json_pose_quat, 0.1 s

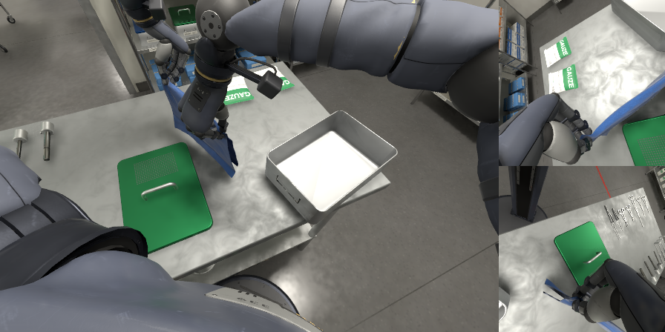R 389 208 187, 42 0 -91, -82 42 -38, 0, tips 15 38 125, 22 50 126, 4 49 127, -13 47 121, -28 49 109. L 497 397 193, -35 19 -92, -82 42 40, 0, tips 15 -33 124, 22 -46 124, 4 -45 124, -12 -47 122, -28 -49 109. Camera 115 27 538, 51 21 -83, 38 -93 0
{"right": {"position": [0.389, 0.208, 0.187], "rotation": [0.182, -0.524, 0.824, -0.116], "gripper": 0.000, "thumb": [0.015, 0.038, 0.125], "index": [0.022, 0.050, 0.126], "middle": [0.004, 0.049, 0.127], "ring": [-0.013, 0.047, 0.121], "little": [-0.028, 0.049, 0.109]}, "left": {"position": [0.497, 0.397, 0.193], "rotation": [0.100, 0.508, -0.837, -0.176], "gripper": 0.000, "thumb": [0.015, -0.033, 0.124], "index": [0.022, -0.046, 0.124], "middle": [0.004, -0.045, 0.124], "ring": [-0.012, -0.047, 0.122], "little": [-0.028, -0.049, 0.109]}}

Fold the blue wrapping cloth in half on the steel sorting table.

{"right": {"position": [0.380, 0.213, 0.187], "rotation": [0.192, -0.523, 0.820, -0.127], "thumb": [0.016, 0.053, 0.120], "index": [0.020, 0.042, 0.123], "middle": [0.004, 0.043, 0.124]}, "left": {"position": [0.488, 0.402, 0.193], "rotation": [0.109, 0.506, -0.833, -0.195], "thumb": [0.017, -0.043, 0.121], "index": [0.020, -0.041, 0.122], "middle": [0.004, -0.043, 0.123]}}
